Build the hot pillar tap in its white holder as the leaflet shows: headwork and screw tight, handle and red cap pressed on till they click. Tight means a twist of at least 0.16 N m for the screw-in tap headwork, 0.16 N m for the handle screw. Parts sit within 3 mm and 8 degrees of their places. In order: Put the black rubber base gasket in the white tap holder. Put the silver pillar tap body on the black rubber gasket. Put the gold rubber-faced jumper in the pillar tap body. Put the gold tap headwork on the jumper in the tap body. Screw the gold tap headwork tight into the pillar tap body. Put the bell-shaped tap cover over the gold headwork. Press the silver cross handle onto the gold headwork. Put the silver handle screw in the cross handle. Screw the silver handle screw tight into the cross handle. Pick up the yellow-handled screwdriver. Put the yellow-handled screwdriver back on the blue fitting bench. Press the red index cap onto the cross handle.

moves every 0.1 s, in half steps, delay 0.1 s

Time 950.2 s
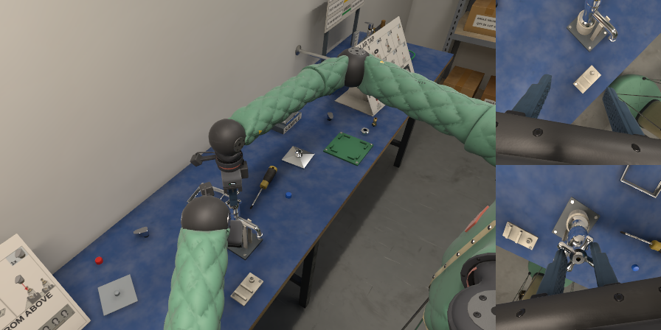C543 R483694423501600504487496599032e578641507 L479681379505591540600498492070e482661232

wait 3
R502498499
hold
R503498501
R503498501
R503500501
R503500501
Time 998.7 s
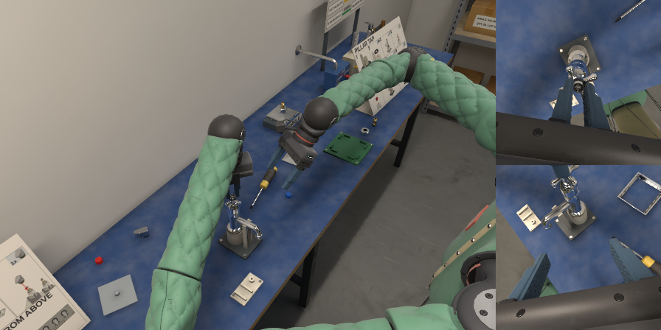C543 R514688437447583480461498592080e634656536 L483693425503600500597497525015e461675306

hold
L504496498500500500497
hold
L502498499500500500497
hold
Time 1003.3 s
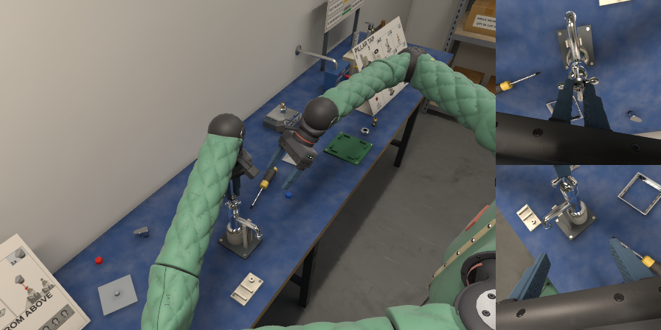C543 R514688437447583480461498592080e634656536 L484692421497600498418497442015e460670305

L502498499501406502500
L502496499500404500500
L502496499500404500500
L502498499500406500500
L503498501500406500500
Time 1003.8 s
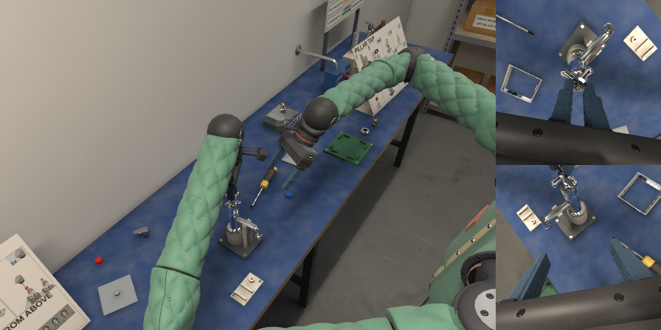C543 R514688437447583480461498592080e634656536 L485693423499600497491497400015e461673305

L503496501500406500500
L502496499500406500500
L502498499500406500500
L502498499498404501500
L502496499498406501500
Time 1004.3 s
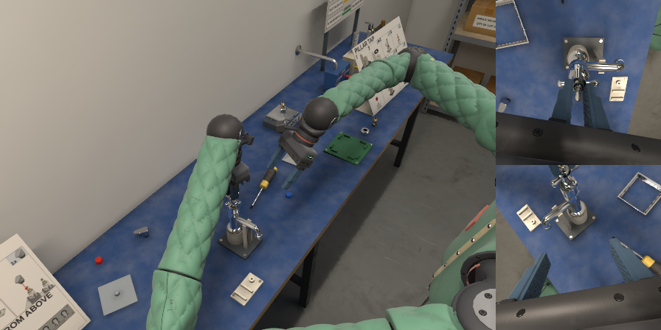C543 R514688437447583480461498592080e634656536 L485693424502600497570496429015e461676306

L502496499500406500500
L504498498500404500500
L504498498500406500500
L502498499501410502500
L502498499501440502500
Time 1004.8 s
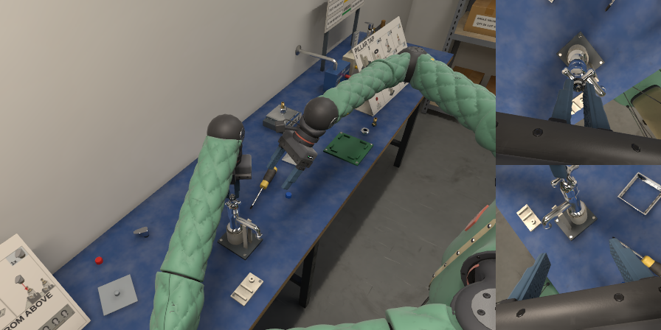C543 R514688437447583480461498592080e634656536 L483693425504600499600496506015e462679307

L502498499500476500500
hold
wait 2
L501496497500500500497
hold
L502496499
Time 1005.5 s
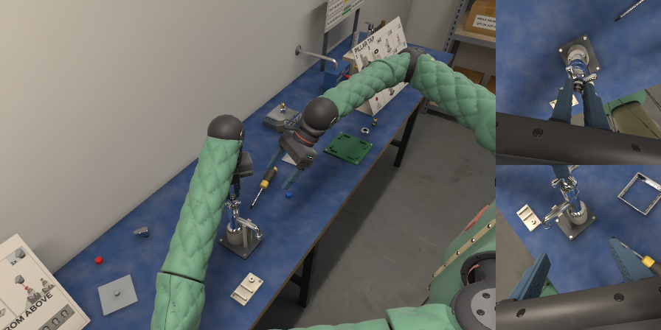C543 R514688437447583480461498592080e634656536 L483693425504600500597497524015e462681307

L502496499500500500497
hold
L502498499500500500497
hold
hold
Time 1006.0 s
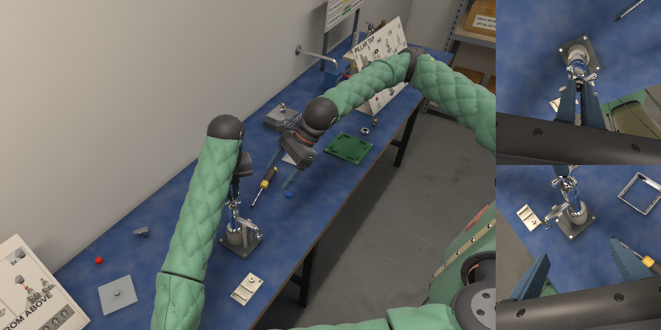C543 R514688437447583480461498592080e634656536 L483693425504600499597496524008e462681307

hold
hold
hold
hold
L502496499501514502500
L502496499500546500500
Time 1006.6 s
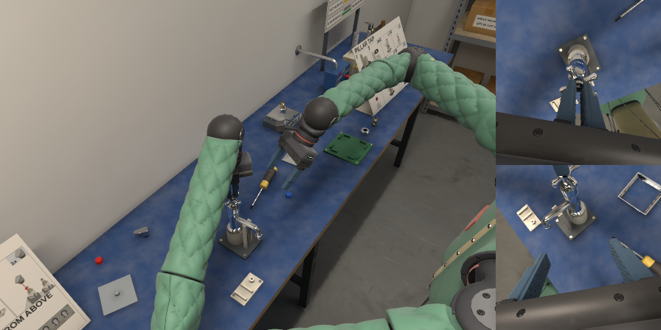C543 R514688437447583480461498592080e634656536 L483693425504600499597496524008e462681307

L504498498500572500500
L504498498500580500500
L502498499500582500500
L502498499500582500500
L502498499500582500500
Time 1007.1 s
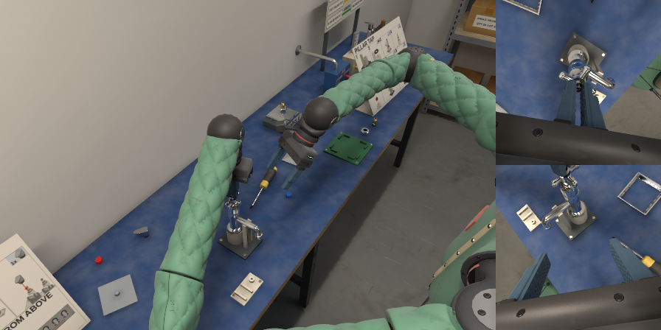C543 R514688437447583480461498592080e634656536 L484693425503600497591496459008e462679307

L502496499500582500500
L504496498500582500500
L503496496500580500500
L501496497500580500500
L502496499502582499500
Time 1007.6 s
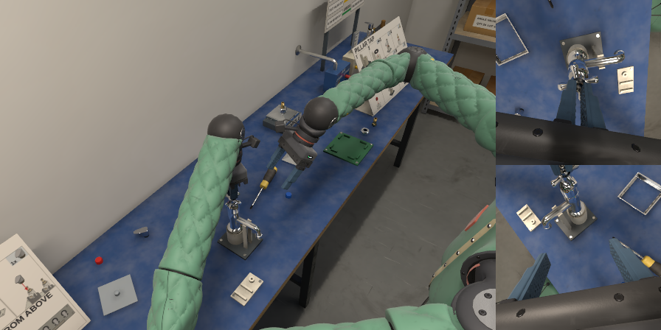C543 R514688438447583480461498592080e634656536 L485693424500600496540496408008e461676307

L504496498500582500500
L504496498500584500500
L502498499500582500500
L502498499500582500500
L502496499500582500500
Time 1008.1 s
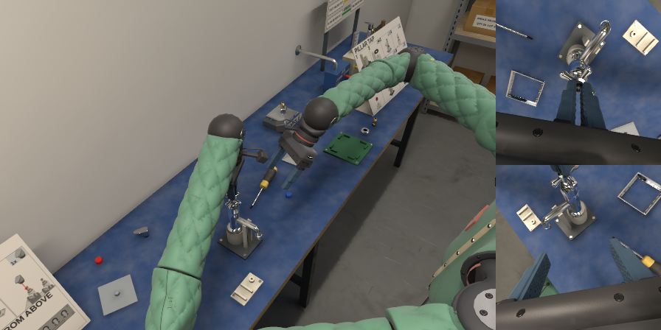C543 R514688437447583480461498592080e634656536 L485693422498600497473496404008e461675306

L501496497500580500500
L501496497500582500500
L502496499500582500500
L502496499500582500500
L501496497500568500500
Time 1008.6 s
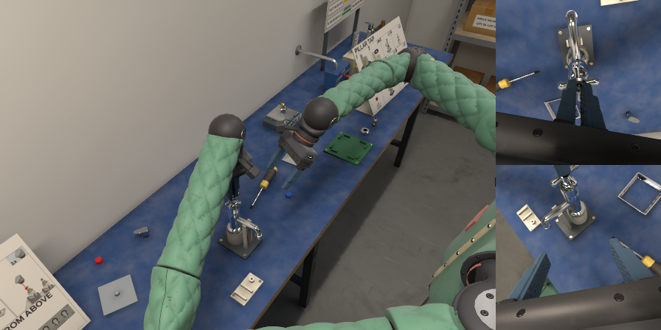C543 R514688437447583480461498592080e634656536 L483693421496600499415496447008e461673306

L501496497500536500500
hold
hold
L502498499500500500507
hold
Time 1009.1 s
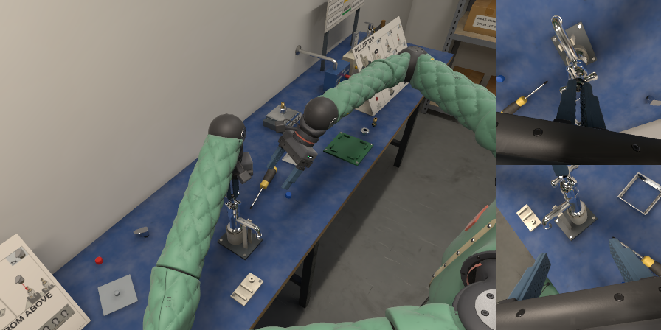C543 R514688437447583480461498592080e634656536 L483693421496600500403496476008e460672305

hold
hold
hold
hold
L504496498500482500500
L504496498500446500500
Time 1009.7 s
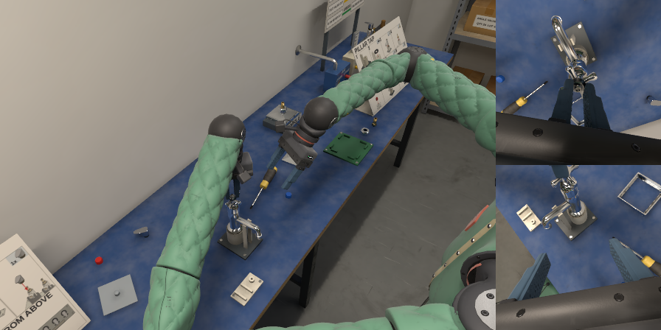C543 R514688437447583480461498592080e634656536 L483693421496600500403496476015e460672305

L502496499500418500500
L502498499500406500500
L502498499501404502500
L502498499501406502500
L502496499500408500500
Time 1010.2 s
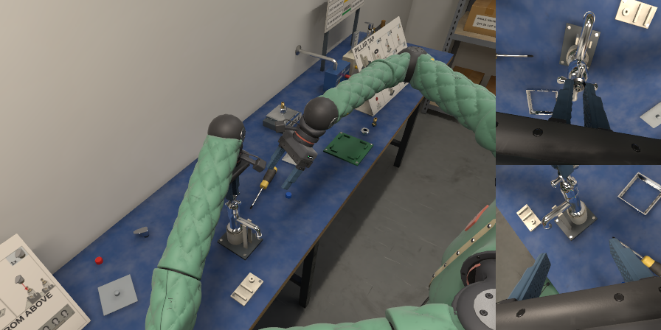C543 R514688437447583480461498592080e634656536 L484693422497600498447496415015e461675306

L503496501500404500500
L503498501500406500500
L502498499500406500500
L501498497500406500500
L502496499500406500500
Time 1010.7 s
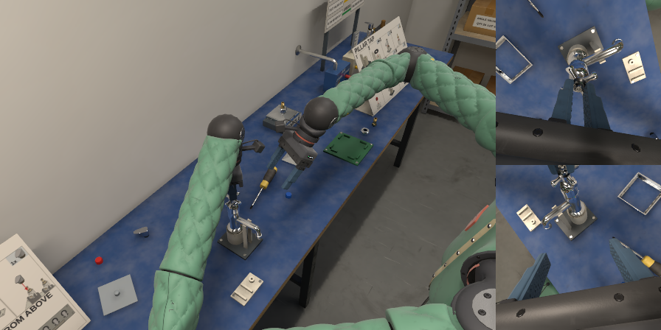C543 R514688438447583480461498592080e634656536 L485693423500600496529497404015e462678307

L502496499500404500500
L502496499500404500500
L504498498498404501500
L502498499498406501500
L502498499500406500500
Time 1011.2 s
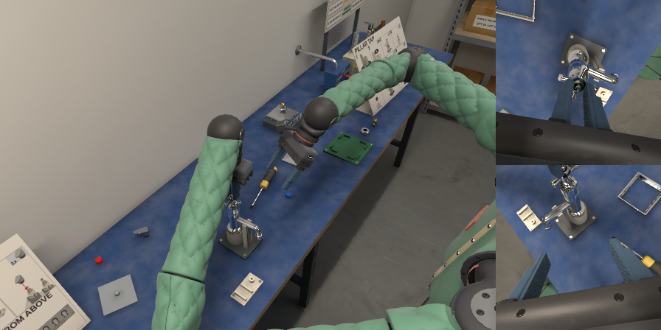C543 R514688437447583480461498592080e634656536 L484693425503600497592496461015e462681308

L502498499500406500500
L504498498500418500500
L502496499500450500500
L502496499
hold
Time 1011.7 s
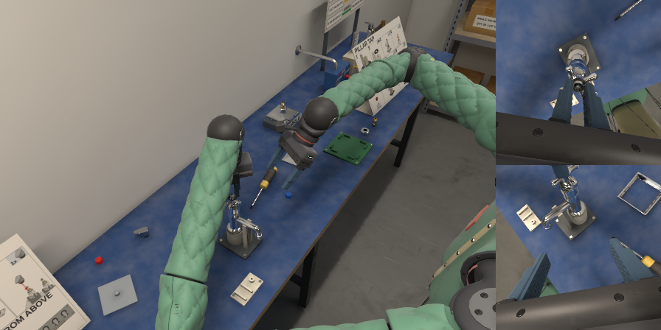C543 R514688437447583480461498592080e634656536 L483693425504600499597496525015e463685309

hold
hold
L502496499501500502497
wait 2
L502498499500500500497
hold
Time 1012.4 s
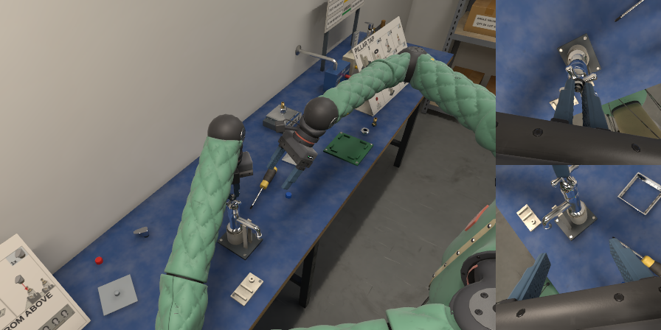C543 R514688437447583480461498592080e634656536 L483693425503600499597497524012e463685309

L504498498500500500497
hold
hold
hold
hold
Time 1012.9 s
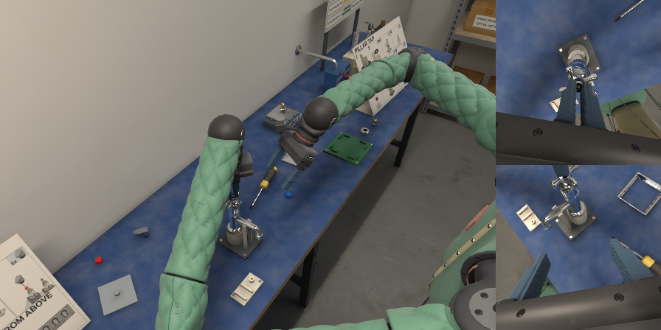C543 R514688437447583480461498592080e634656536 L483693425503600499597497524008e463685309

hold
hold
L501498497500510500500
L501498497500536500500
L502498499500560500500
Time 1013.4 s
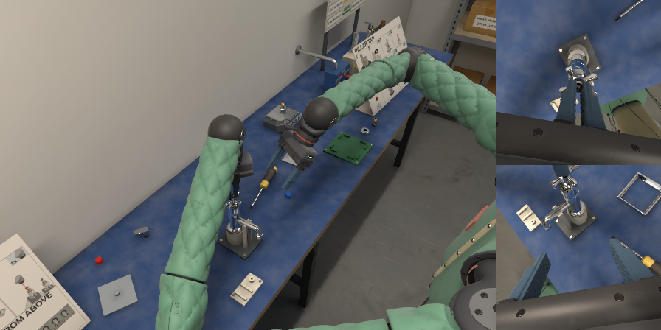C543 R514688437447583480461498592080e634656536 L483693425503600499597497524008e463685309

L502498499500572500500
L502498499500572500500
L502496499500572500500
L504496498500572500500
L503496496500574500500
